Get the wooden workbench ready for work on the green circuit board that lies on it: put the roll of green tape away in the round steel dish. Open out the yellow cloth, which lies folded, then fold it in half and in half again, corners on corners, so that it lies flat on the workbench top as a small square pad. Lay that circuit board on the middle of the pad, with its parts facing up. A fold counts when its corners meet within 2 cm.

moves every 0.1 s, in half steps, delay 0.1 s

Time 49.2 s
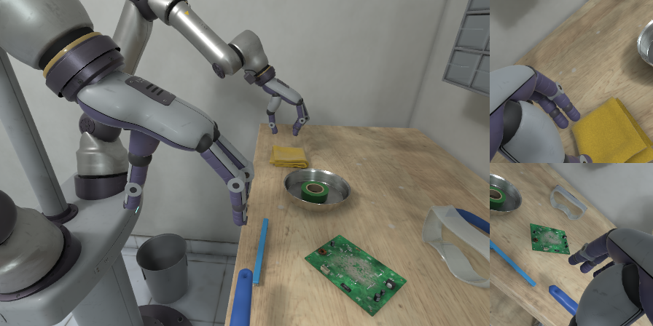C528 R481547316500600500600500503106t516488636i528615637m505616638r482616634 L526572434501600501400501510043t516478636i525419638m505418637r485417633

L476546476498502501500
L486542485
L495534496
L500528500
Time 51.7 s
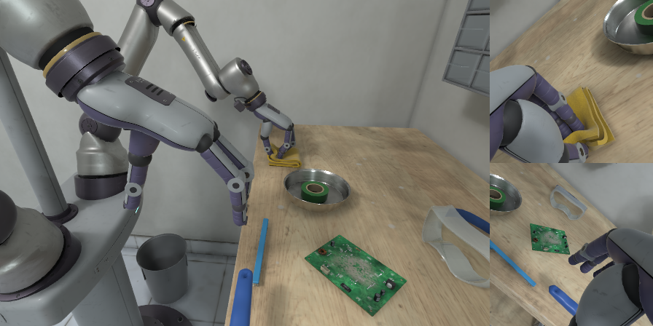C528 R481547316500600500600500503106t516488636i528615637m505616638r482616634 L521587429500600500401500511010t517464637i523439639m506436638r487435633

Lt500494500i499508499m500505500r500504500
Lt500493500m500506500r500504500
Lt500492499m500506500r500504500
Lt500496499i500503499m500506499r500504500
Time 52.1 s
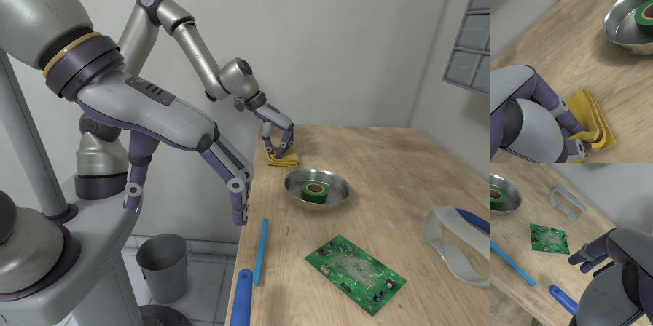C528 R481547316500600500600500503106t516488636i528615637m505616638r482616634 L521587429500600500401500511005t517462638i523442639m505440639r487439633

Lm500507499r500504500
Lt501483495i499510497m500505497r501506500
Lt502472490i499516494m500507496
Lt504464485i498520491m500509494
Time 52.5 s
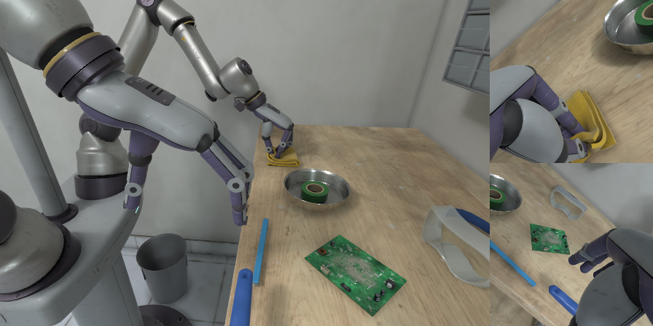C528 R481547316500600500600500503106t516488636i528615637m506616638r482616634 L521587429500600500401500511001t517461638i523443639m505443638r488446633

L504494499
L513480500
L521472498
L528474498
